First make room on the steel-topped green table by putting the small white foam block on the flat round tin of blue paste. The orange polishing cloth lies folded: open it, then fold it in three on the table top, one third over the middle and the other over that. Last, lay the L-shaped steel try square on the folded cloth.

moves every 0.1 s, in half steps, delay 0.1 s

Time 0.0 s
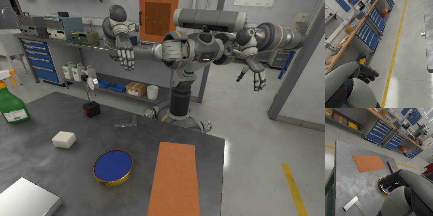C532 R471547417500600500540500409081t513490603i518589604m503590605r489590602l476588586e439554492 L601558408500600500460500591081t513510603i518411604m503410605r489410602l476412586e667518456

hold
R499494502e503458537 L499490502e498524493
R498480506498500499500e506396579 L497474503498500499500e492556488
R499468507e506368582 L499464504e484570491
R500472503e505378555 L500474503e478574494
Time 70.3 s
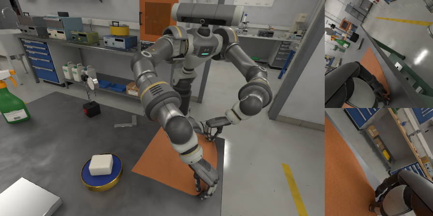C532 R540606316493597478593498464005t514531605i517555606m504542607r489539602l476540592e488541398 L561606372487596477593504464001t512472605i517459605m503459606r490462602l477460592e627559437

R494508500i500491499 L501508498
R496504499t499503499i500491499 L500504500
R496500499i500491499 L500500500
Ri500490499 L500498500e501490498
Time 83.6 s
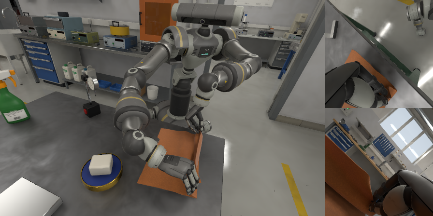C532 R531599316551582473579443476000t514531605i518543605m504541607r489539602l476540592e479559405 L548599377542582460581447475000t511470605i518459605m502460606r490462602l477460592e610544432

R493500502499498483500e513520500 L493500502495500485500e475502502
L496500502497500492500
R500502500 L499500502
hold
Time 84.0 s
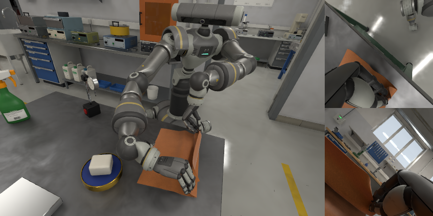C532 R530599316559576472573435478000t514531605i518543605m502541607r489539602l476540592e481564406 L547599377549576458575438477000t511470605i518459605m502460606r490462602l477460592e605544432

hold
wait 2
R499498502502500504500 L497500500502500504500t502490497i499505498
R495498503505500510500t500510496i499498499m501500498r499506501l498505501 L494498500503500508500t502496498i499499500m501497499r499493501l498495501
R493498505505498512500t499493499i500513501m500515499r499520502l497518502 L492498501505500512500t502509500i500484502m500486500r498483502l497481502
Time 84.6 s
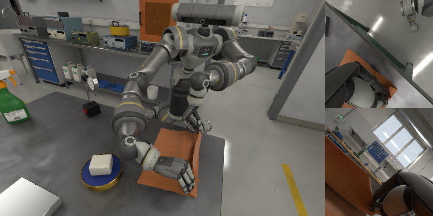C532 R530599317558577473574436478000t514531605i518543605m502541607r489539602l476540592e481563406 L546599377548577458576440477000t511470605i518459605m502460606r490462602l477460592e605544432

R493500505507498514500t499480499i500524500m500526499r499528501l500528500e493496502 L490500499505500515500t502519500i500475501m500475501r498472500l499474501
R489504506507500517500t499476500i500523500m501522500r501521499e492498503 L487504500504500517500t502521500i500475500m501474500r500475499l501476499
R486506507507500519500t499483500i500516499m501514499e489492504 L486506501504500520500i499482498m501484499r501485498
R483504507509498521500t500493500m501507499r501507498l502507499e493486499 L485504503506500521500t500506499i500491498m501492498r502493499l502493498
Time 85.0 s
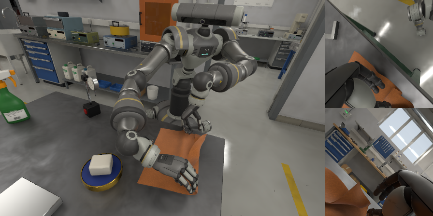C532 R528600318550584477580446475034t513516604i518563606m503563606r488563604l475565593e479562406 L544599377540583461582449475034t513485605i518439607m502438607r488437603l475436594e606547432

R486506507510498522500 L483508501507500522500l501496499
R485508505510498525500 L482508500507500525500
R481508507512498526500r500501500 L482510503508500528500r500499500
R482508508512498526500 L482510503508500528500e510522506
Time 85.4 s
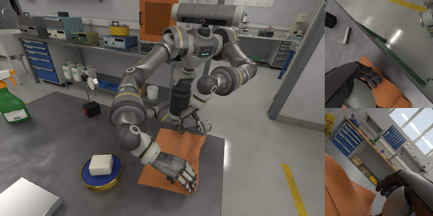C532 R524601319535592484589462473048t513509604i518569605m504570605r489570602l477572592e478558406 L539601378524591466590465473048t513491604i518430605m503430605r489431602l477429592e608552433

R482512508512500526500 L480512501508500528500e510514504
R482512506512500529500 L480512504508500528500e509520505
R482510506512500529500 L482510506509500529500e510524506
R482506506510500525500 L482508506507500525500e507514504
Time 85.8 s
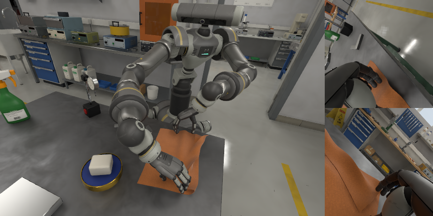C532 R519604321515599493594484471048t513509604i518569605m504570605r489570602l477572592e479554404 L534604379504596472595487471048t513491604i518430605m503430605r489430602l477428592e611556434

R478506504508500518500 L479508506506500518500
R475504505505500510500 L475504505502500510500
R474504509 L472502508
R474502509 L474502509
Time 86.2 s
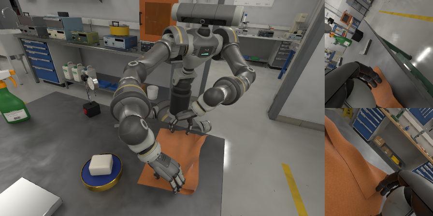C532 R514605323501600500596499471048t513509604i518569605m504570605r489570602l477572592e480551403 L529605380490597476596502471048t513491604i518430605m503430605r489430602l477428592e611559435

R475500507 L475500507
R476500506 L476500506
R479496506 L479496506
R486480504 L485480505
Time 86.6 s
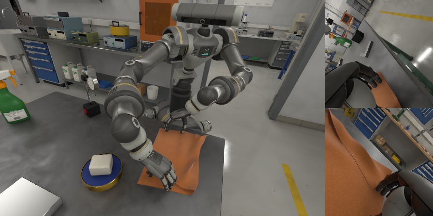C532 R508605325501600499596499471048t513509604i518569605m504570605r489570602l477572592e476551405 L524605382490597476596502471048t513491604i518430605m503430605r489430602l477428592e607560435

R490464502 L490464502
R484456500500498500500 L486456501497500500500
R473456498 L476456500494498500500
R466464494 L470464498489498501500e491472495
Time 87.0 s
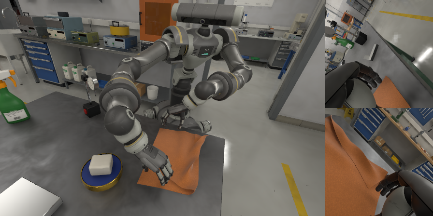C532 R505599325501600499596499471048t513509604i518569605m504570605r489570602l477572592e474549406 L520599383490596475596502471048t513491604i518430605m503430605r489430602l477428592e605556434

R467474492502498501500 L472476499486498501500
R480486496 L482488500
hold
R498500499
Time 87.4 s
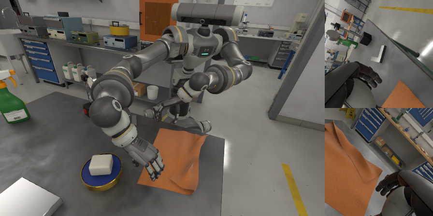C532 R499593324500600500596500472048t513509604i518569605m504570605r489570602l477572592e475546405 L515593382490594467596500472048t513491604i518430605m503430605r489430602l477428592e603552433

hold
hold
L528488495503498500500
L557478489504498498500e549472495
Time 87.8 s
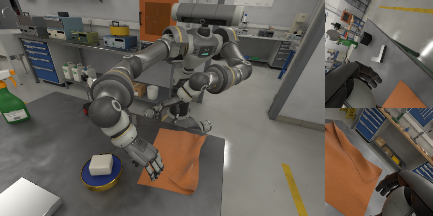C532 R498593324500600500596500472048t513509604i518569605m504570605r489570602l477572592e475546405 L515593382490594467596500472048t513491604i518430605m503430605r489430602l477428592e603552433

L580478484504496498500e564468497
L588482484507496498500e567484502
L590490485508496499500e563498507
L587498485507496498500e557502510
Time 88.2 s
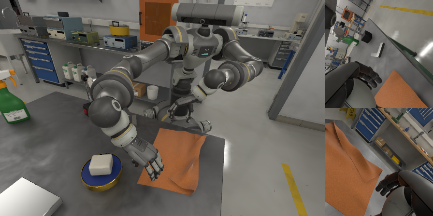C532 R498593324500600500596500472048t513509604i518569605m504570605r489570602l477572592e475546405 L531588379492595471597500475048t513491604i518430605m503430605r489430602l477428592e616547433

L577500487504496498500e549502511
L562502490504498498500
L536502495
hold
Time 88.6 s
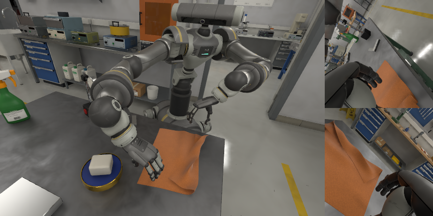C532 R498592324500600500596500472048t513509604i518569605m504570605r489570602l477572592e475546405 L548588376494596474597500478048t513491604i518430605m503430605r489430602l477428592e627548435

hold
hold
hold
L505508497503508500500t500497500i500502500m500501500r500502500l500502500e494494498
